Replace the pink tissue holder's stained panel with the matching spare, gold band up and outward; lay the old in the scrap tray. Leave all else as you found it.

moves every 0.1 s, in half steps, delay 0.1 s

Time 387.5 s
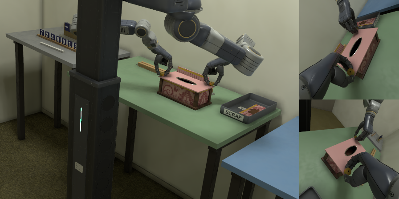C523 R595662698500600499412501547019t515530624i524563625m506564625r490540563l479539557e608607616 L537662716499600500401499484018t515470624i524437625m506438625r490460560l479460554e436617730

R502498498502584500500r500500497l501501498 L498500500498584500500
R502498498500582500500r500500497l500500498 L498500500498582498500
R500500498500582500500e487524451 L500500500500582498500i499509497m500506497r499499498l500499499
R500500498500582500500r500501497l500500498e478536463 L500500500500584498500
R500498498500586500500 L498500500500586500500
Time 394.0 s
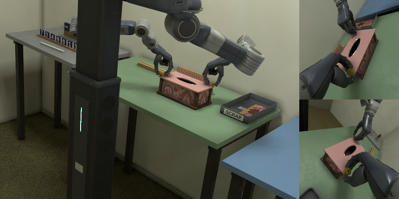C523 R595662698499600500406499533023t515528625i524567625m506566625r490540566l479539560e609607615 L537662716500600499405500470023t515472624i524435626m507434626r490460566l478461559e435619728

R500498498500414500500i500496500m501500500e477466595 L498500500502412502500t500499499m500502499
R498498498500450500500t500505499i500499500m500498499r500500499l500500499 L496500498502448502500t502492498i500503499m500503499r500499498l501500499
R500498496500494498500t500510497i499498499m500496498r500500497l500500497 L498500498502494502500t503487497i499506499m499507498r500500497l501500497
R500500496500546498500t500511497i499497499m500495498l501500497 L498500498502546502500t503485496i499507498m499508497r500500497
R498500496500584498500t501511497i499494499m500493498r500500497e521530415 L498500498500584502500t502485496i499507498r500500497l501500497
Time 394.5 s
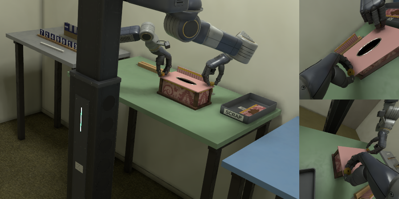C523 R595662698500600500400500491019t515530624i524565625m506565625r490540564l479539558e605601632 L537661716500600499426500433019t515471624i524438625m506437625r490460564l479461558e445634718

R498498496500598500500t502512497i499494499r500500497l501501497 L498502498500598500500i499508498r500500497
R500498498500596502500t502514496i499494498m499492498e511526403 L498502498500598500500t499485496m500506498r500500497l500500498
R500498498500592500500t502516495i499494498m499492497r500500497l500500498 L496500498498592500500r500500497l500500498
R500500498500588500500t502514495r500501497l500500498 L498500498498586500500
R500498498502586500500t502511497i499495499m500494498l500500498 L498500500500584498500t500487496m500508497r500499497l500499498
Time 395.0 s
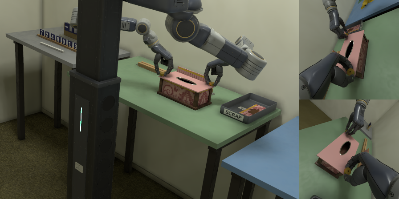C523 R595662698500600499429500571018t515531624i524565625m506564625r490540560l479540554e609608608 L537662716499600500401499513017t516470624i524437626m506437625r490460560l479461554e435611733

R498498498502584500500t501510497r500501498l500501498 L498500500500586498500
R498498500500584500500r500501498e482528463 L500500500498586498500
R498498500500584500500t500512496i499494498l500501499 L500500498498586500500t499488496m500507497r499499499l500499499
R500498500500586500500r499501499l500501499 L498500498500586500500
R500498500500590500500t501515496i499494498m500493497r499501499 L498500498500590500500
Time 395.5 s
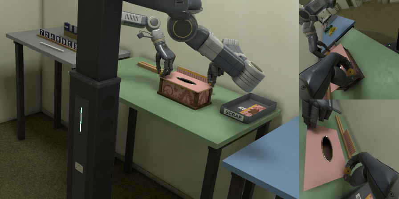C523 R595662698500600500500500600018t515530624i523564625m506563625r490541557l478541552e605615594 L537662716500600500439500580018t516470624i524438626m506438625r490459557l478459552e446603741

R500498500500594500500t501516495i499493498r500501499 L498500500500592500500t500486496r500499499l500499499e593488517
R500498500498596500500r500501499 L498500500500594500500
R500498500498586498500t501511497i500496499m500495498 L498500498500584498500t500491498i499505499m500504499e588482505
R502498498500552498500t500503500i500499500m500499500 L500500498500550500500t500498500i500501500m500501500l500501501
R502498498500508498500t500499500i500501500m500501500r500499500 L498500498502506500500t500501500i500499500m500499500r500501501
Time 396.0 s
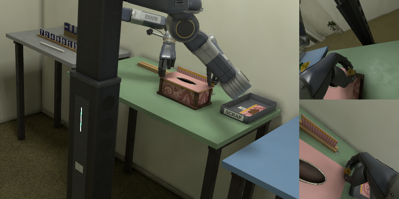C523 R595662698499600500572500570019t515530624i524564625m506563625r490543556l478542551e597627603 L537662716500600499515501599018t515471624i524438626m506437625r490458556l478458551e468600744

R500498498498454498500t500498500i499503500m500503500 L498500498502454500500t500502500i500498500m500498500
R500498498498416500500t500497500i500504500m500504500e531462448 L498500498500416500500t500503500i500497500m500496500e418518497
R500500496500402500500t500496500i500505500m500505500r500500501l500500501 L498498500500402500500t500504500i500493500m500495500r500500501
R500500496502404500500t500496500i500503500m500504500r500498503l500499504 L498498500500404500500m500495500r500500502l501502503e409512485
R500498498502408502500r500499506l500499503 L500498498500410500500t500502500r500501506
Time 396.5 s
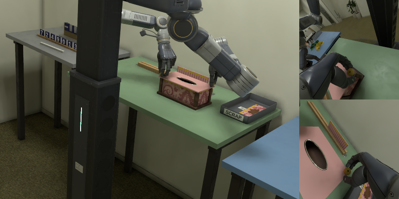C523 R595662698500600499523501597029t515525625i524569625m506569625r490542557l478541552e602621596 L537662716500600500458500591029t515475624i524432626m506432625r490459558l478459552e456603743

R500498500500412502500r500499504l501498505 L500498498500414500500l501501505
R500498500502414500500l500500503 L498500498500416500500m501500500r500500503e441496483
R500498500502416500500r500501504l500500503 L498500496500416500500r500500502l500500503e448520473
R500498500500416502500 L498498496500416500500r500500502e460542464
R498498500500414502500 L500498498500416500500r500500502l500500502
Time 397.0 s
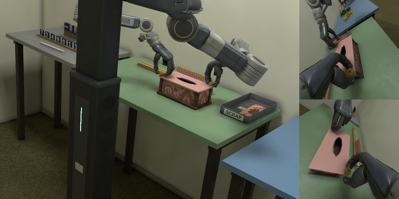C523 R595662698500600500445500584032t515523625i523570625m506570625r490541563l478540558e608611599 L537662716499600500406499533032t515477624i524429626m507430625r490460564l478461558e438605738

R498498500502412500500t500506500i500496500m500495500r500499502l501499502 L500500500500414500500t500495500i500507499m500505500r500500502
R498498498502408500500 L500500500500408500500
R500498498500404500500t500506500i500496500m500495500 L500498502502402500500i500506500m500505500
R500500498500402500500t500504500i500496500m500496500e482462607 L500498502502400502500t500496500i500503500m500504500
R500498498500418500500t500502499i501500500m500499499 L498500500502416502500t500499500i499500500m500501500
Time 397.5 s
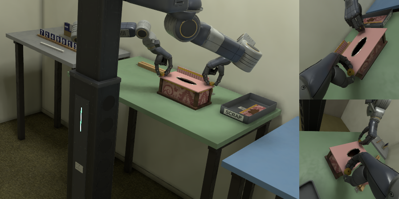C523 R595661698499600500401499514022t515529625i523565625m506565626r490540566l479539560e608606621 L537661716500600499413500451022t515473624i524436625m507435625r490460566l478461560e437625724

R500498498500454500500t500507498i500499500m500497499r500501498l500500498 L496500498502452502500t501493498i499502499m500502499r500500499l501500499
Rt500511497i499497499m500496498r500500497 Lt502487496i499505498m499505497r500500497l501500497
Rt499506498i499498499m500497499r500500497l501500497 Lt502486496i499507498m499507497
Rt499507498m500496498r500500497 L498500500500500500500r500500497l501500497
Rt500508497i500497499m500495498r500500497l501501497 Lt502487496i499508498m500507498r500500497
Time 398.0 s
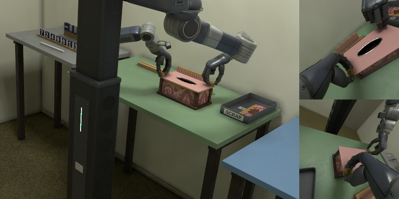C523 R595662698499600500401499484020t515530624i523565625m506565625r490540563l479539557e605601633 L537662716500600500431500427018t515470624i524437625m506437625r490460563l479461557e446635718

Rt500509497r500500497 Lt502486496m500506498r500500497l501500498
R498498498500514500500t500510497r500500497l500500498 L498500500500514500500r500500497l500500498
R498498498500552498500m500495498r500500497l500500498e517516447 L500500498500552500500
R498498496500584498500l500500498 L498500498500584500500t501486496r500499497l500500498
R498498498502596500500e516534399 L498500498500598500500
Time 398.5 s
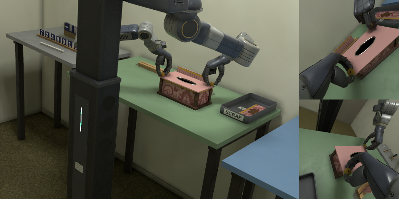C523 R595662698500600499400500510019t514531624i524564625m506565625r491540559l479540553e606603628 L537662716500600500415500447018t516470624i524437625m506438625r490460559l479461554e442631720

R500498498502594500500t502511497i499497499m500494498r499501498l500501499 L498500496500598500500
R500498498500590500500t502510498l500501499e501524414 L498500498500592498500t500486496r499499499l500499499
R500498498500588502500t501509498r500501499 L498500498498586498500e511420549
R500498500500586500500r500502499l500501499 L498500500498584498500
R498498500500584500500e485526449 L498498498500584498500r500499499l500499499
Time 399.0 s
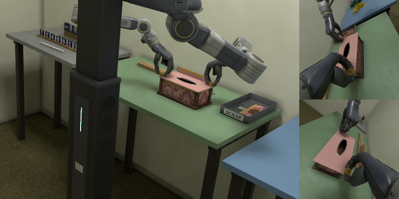C523 R595662698500600499448500586019t515531624i523565625m506565625r490541556l478541551e608611600 L537662716500600500407500536018t515470624i524437625m506437625r490459557l478460552e437604738

R500498498500586500500e478536461 L498500498500586500500
R500498498500588500500 L500500498498590500500
R500498500500590500500t501511497i500495499m500493498 L500498498498592500500
R500498500500592500500t501512496m500492497 L498500498500592498500
R502498500500594498500t501513496i499494499 L498500498500592498500e593486515
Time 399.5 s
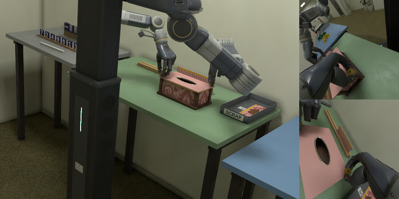C523 R595662698499600500519500598018t515531624i524564625m506565625r490542556l478542551e603619595 L537662716500600500456500590018t515470624i524437625m506437625r490458556l478459551e450603742

R502498498500596498500t501514496m499491497 L498498498500596500500
R502498498500580498500t500508498i499497499m500495498 L498498498500580500500t501493498i499504499m500503499
R502498498500544498500t500501500i500500499m500499500 L498498498500542500500t500499500i500501500m500501500
R502498498500496498500t500499500i500502500m500502500 L498500498502494500500t500501500i500498500m500499500e498496502
R502498498500444500500t500498500i500503500m500503500e524476463 L498500498502444500500t500502500i500497500m500497500e448506501
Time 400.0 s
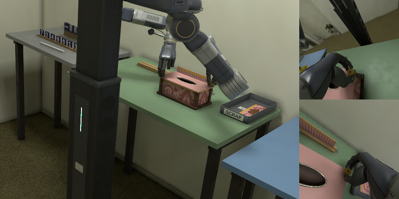C523 R595662698500600500572500569020t515529624i524564624m506565625r490542556l478542551e596628605 L537662716500600499516501599020t515471624i524436625m506436625r490458556l478459551e470600744

R500498498500412500500t500497499i500504500m500505500 L498500498500412500500t500503500i500496500m500496500
R500498498500400500500 L498498498500402500500t501504500i500495500m500495500r500501502l500501501e405522485
R498500498500402500500t500497500r500499502l500499501 L498498498500404500500t501504500r500501504l500501503e411510483
R500498498502406502500r500499504l500499504 L500498498500408500500
R500498498502408502500t500498501i500501501l500499503 L500500498500410500500r500501506l501501506
